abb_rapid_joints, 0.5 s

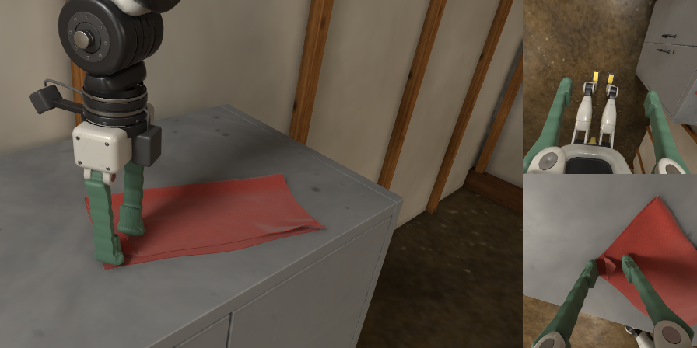R joints -46 134 43 72 -60 21 172, 611 -545 921, 0 0 -100, -83 -56 0, 42. L joints 162 -1 -108 104 -59 39 -161, 433 -22 1164, 0 0 -100, 0 -100 0, 124. Torso joints 462. Camera 841 -125 1294, -65 -58 -50, -71 69 12
T_ROB_R: MoveAbsJ [-45.9,133.6,42.9,72.4,-60.2,21.3,172.4], vmax, fine, tool0;
T_ROB_R: g_MoveTo 41.8;
T_ROB_L: MoveAbsJ [161.8,-1.0,-108.2,104.4,-59.0,38.7,-161.1], vmax, fine, tool0;
T_ROB_L: g_MoveTo 124.0;
Set_torso [462.2];

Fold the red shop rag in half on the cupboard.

T_ROB_R: MoveAbsJ [-50.9,140.0,47.9,62.8,-63.0,23.5,170.6], vmax, fine, tool0;
T_ROB_L: MoveAbsJ [161.8,-1.0,-108.2,104.5,-59.0,38.7,-161.0], vmax, fine, tool0;
